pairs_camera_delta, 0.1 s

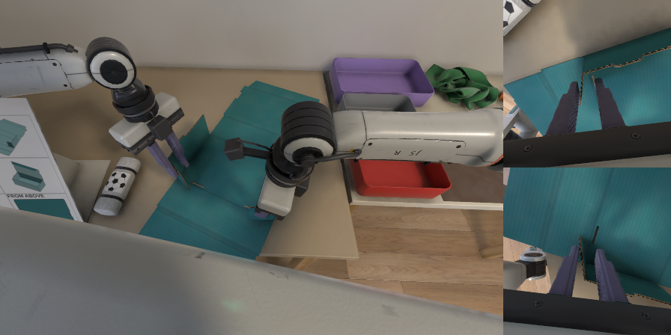R 25 84 499, -16 48 86, 28 -81 51, 26. L -179 -1 549, 14 61 78, 58 -69 44, 26. Base. Head 12 58. Camera 544, 0 -53 -85

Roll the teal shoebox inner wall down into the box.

R: position x=+0 y=-9 z=-13 rotation rx=+0.0 ry=+0.3 rz=+0.4 grip=+6 | L: position x=-1 y=-9 z=-14 rotation rx=+0.0 ry=+0.8 rz=+1.3 grip=+3 | base forward=+0 left=+0 turn_left=+0.0
